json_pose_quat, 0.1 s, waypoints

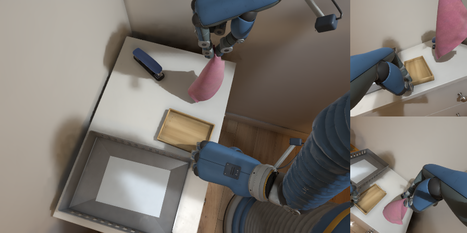R 729 160 294, 0 -1 -100, 60 80 -1, 0, tips 26 61 198, 35 84 201, 11 72 101, -19 69 90. L 539 259 32, 32 -1 -95, -66 -72 -22, 0, tips 26 -61 198, 30 -88 200, 11 -71 108, -19 -67 96. Camera 469 417 817, 27 -15 -95, -49 -87 0
{"right": {"position": [0.729, 0.160, 0.294], "rotation": [0.001, -0.317, -0.949, 0.004], "gripper": 0.000, "thumb": [0.026, 0.061, 0.198], "index": [0.035, 0.084, 0.201], "middle": [0.011, 0.072, 0.101], "ring": [-0.019, 0.069, 0.090]}, "left": {"position": [0.539, 0.259, 0.032], "rotation": [0.056, -0.915, 0.369, -0.154], "gripper": 0.000, "thumb": [0.026, -0.061, 0.198], "index": [0.030, -0.088, 0.200], "middle": [0.011, -0.071, 0.108], "ring": [-0.019, -0.067, 0.096]}}

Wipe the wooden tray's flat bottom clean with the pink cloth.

{"right": {"position": [0.729, 0.161, 0.295], "thumb": [0.029, 0.084, 0.190], "index": [0.035, 0.059, 0.191], "middle": [0.011, 0.072, 0.102]}, "left": {"rotation": [0.056, -0.913, 0.375, -0.153], "thumb": [0.026, -0.065, 0.197], "index": [0.031, -0.082, 0.198], "middle": [0.011, -0.071, 0.107]}}
